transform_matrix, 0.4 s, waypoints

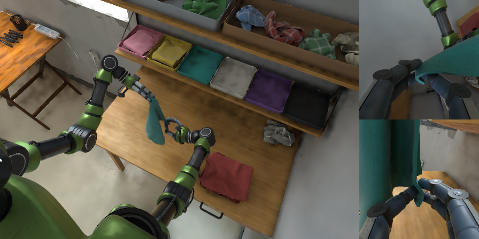R 627 16 961, 34 92 -17, 91 -28 30, 0, tips 0 -8 147, 12 7 148, -12 7 148. L 592 75 1186, -23 -97 -5, 34 -3 -94, 0, tips 0 7 146, 12 -4 148, -12 -5 146. Base. Camera 120 -305 2017, 45 22 -86, 46 -89 1
right matrix: -0.233 0.910 0.343 0.627 0.260 -0.282 0.924 0.016 0.937 0.304 -0.171 0.961; gripper: 0.000; thumb: 0.000 -0.008 0.147; index: 0.012 0.007 0.148; middle: -0.012 0.007 0.148
left matrix: -0.913 0.340 -0.228 0.592 0.232 -0.030 -0.972 0.075 -0.337 -0.940 -0.052 1.186; gripper: 0.000; thumb: 0.000 0.007 0.146; index: 0.012 -0.004 0.148; middle: -0.012 -0.005 0.146
base: 0.000 0.000 0.000

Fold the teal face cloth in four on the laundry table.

right matrix: -0.300 0.894 0.333 0.630 0.285 -0.250 0.926 0.009 0.910 0.373 -0.180 0.963; thumb: 0.000 0.011 0.137; index: 0.012 -0.007 0.141; middle: -0.012 -0.008 0.140
left matrix: -0.903 0.395 -0.170 0.585 0.195 0.022 -0.981 0.071 -0.384 -0.918 -0.097 1.184; thumb: 0.000 -0.010 0.137; index: 0.012 0.011 0.140; middle: -0.012 0.007 0.141
